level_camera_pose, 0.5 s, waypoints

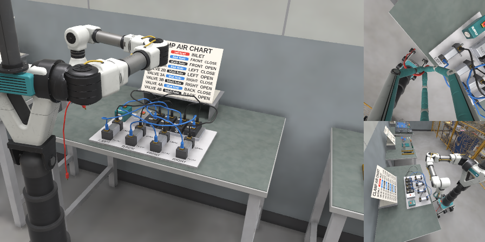R -422 727 1472, -1 100 -3, 100 1 -1, 2, tips 0 -7 201, 5 2 199, -9 6 201. Base. Camera 1803, 2 48 87, 100 -5 0
R395682618499600497600501499002t500500500i500500500m500500500 B500500500

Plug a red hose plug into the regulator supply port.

R395682618498600497600502499000t500510496i491495497m512492495
